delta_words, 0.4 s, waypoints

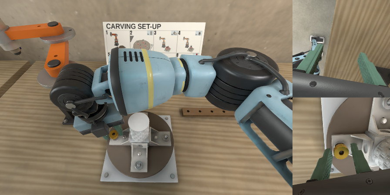R -105 382 173, 14 99 0, 96 -14 23, 37. L -480 261 51, -1 100 1, 2 -1 100, 68. Base. Head 0 50. Camera 467, 0 77 64, 100 0 0

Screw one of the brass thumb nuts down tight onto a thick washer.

R right 0 tipnear 7 ccw 48 B500500500 E501500
